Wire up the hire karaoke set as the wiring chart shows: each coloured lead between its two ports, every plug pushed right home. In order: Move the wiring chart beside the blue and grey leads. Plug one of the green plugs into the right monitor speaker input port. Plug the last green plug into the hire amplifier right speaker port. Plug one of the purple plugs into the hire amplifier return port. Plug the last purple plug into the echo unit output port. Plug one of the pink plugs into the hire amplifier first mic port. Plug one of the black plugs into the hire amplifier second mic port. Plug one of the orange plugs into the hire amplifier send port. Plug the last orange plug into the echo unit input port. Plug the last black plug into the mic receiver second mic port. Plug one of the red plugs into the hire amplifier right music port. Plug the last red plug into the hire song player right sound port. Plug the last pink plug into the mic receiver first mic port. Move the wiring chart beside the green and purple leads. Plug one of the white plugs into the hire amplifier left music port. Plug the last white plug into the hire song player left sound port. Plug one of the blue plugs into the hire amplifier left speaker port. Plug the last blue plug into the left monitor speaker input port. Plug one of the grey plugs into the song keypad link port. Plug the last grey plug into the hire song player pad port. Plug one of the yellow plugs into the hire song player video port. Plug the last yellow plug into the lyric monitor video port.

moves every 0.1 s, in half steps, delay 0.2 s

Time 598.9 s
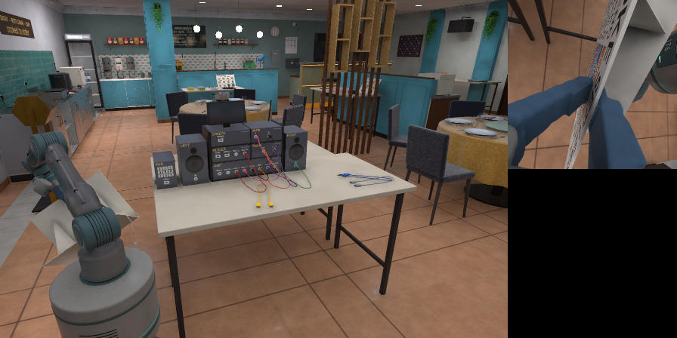C521 R273677595555583494513484402002e301584540

R500436494
R502440494
R504438495
R502436494499498497500
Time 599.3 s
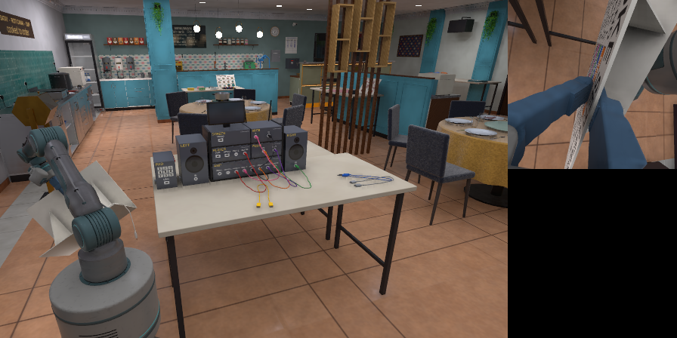C521 R272663594555583495514485402002e303579536

R501434496
R502434494
R503430492
R503432491501498498500
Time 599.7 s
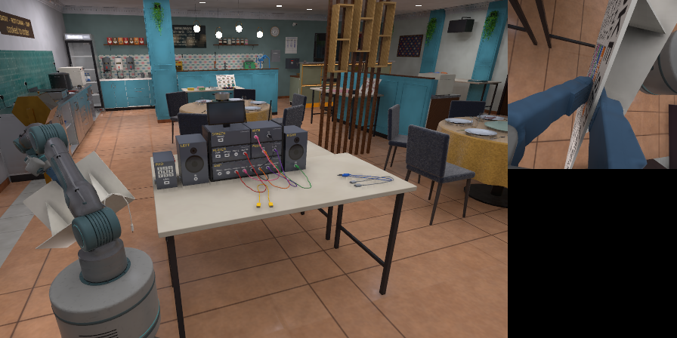C521 R272651593556583495514484402002e305576534

R503438491
R503440491
R502440490
R503442492
